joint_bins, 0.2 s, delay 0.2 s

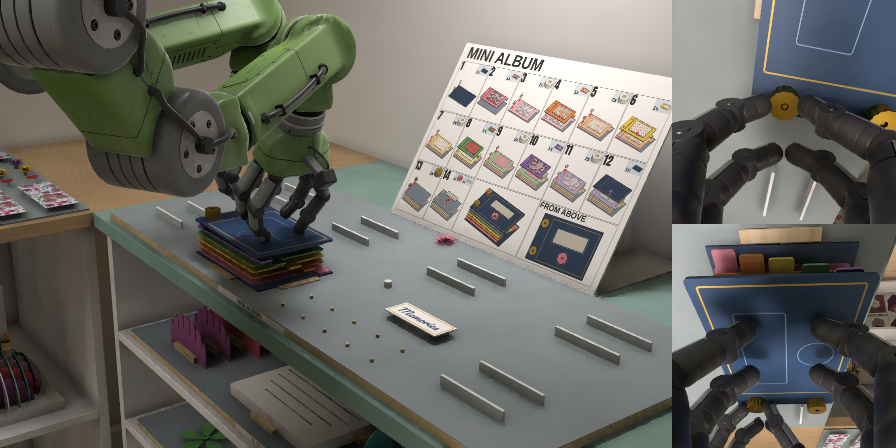R joints -28 -21 50 75 161 114 -6, 400 62 883, 1 37 -93, -100 2 0, 36, tips 19 -26 147, 18 26 147, -18 26 147, -18 -26 147. L joints -4 -30 70 60 41 -126 56, 434 190 880, -1 7 -100, -99 -14 0, 16, tips 19 16 147, 18 -16 147, -18 -8 143, -18 9 144. Torso joints 777. Base. Camera -225 -936 1277, 55 77 -32, 81 -58 1

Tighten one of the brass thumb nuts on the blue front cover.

128 128 128 128 128 128 128 76 128 128 128 128 128 128 128 128 128 128 128 128 127 132 116 139 128 131 46 1 128 128 128 128 127 129 128 128 128 128 129 128 128 128 128 128
